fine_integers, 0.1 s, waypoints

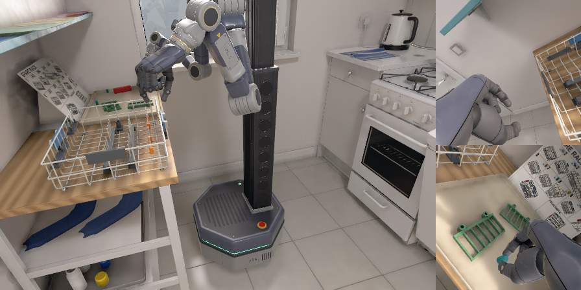R 385 -369 917, 0 0 -100, 94 34 0, 2, tips 15 34 125, 16 58 125, 6 44 68, -10 41 61, -21 40 55. L 344 420 1098, 17 0 -98, -95 -26 -17, 17, tips 15 -24 124, 15 -69 125, 6 -43 75, -10 -41 66, -21 -40 59. Base. Camera 339 1112 1328, -19 -85 -50, -97 25 -6
38468,-36947,91688,18095,25658,-43,178,1523,3399,12456,1634,5754,12550,649,4400,6779,-975,4084,6078,-2136,4009,5499,34439,42013,109771,-24015,18460,-2101,1705,1500,-2417,12410,1513,-6914,12503,594,-4329,7451,-997,-4056,6635,-2095,-3953,5948,0,0,0

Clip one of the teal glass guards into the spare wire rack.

38557,-32938,94251,18113,25702,0,58,1596,3915,12334,1697,5244,12478,645,4394,6759,-986,4008,6111,-2092,3979,5518,34435,42134,109727,-23901,18589,-2072,1696,1482,-2408,12392,1535,-6820,12503,589,-4405,7528,-1002,-3967,6665,-2177,-3958,5881,-8,-11,-6
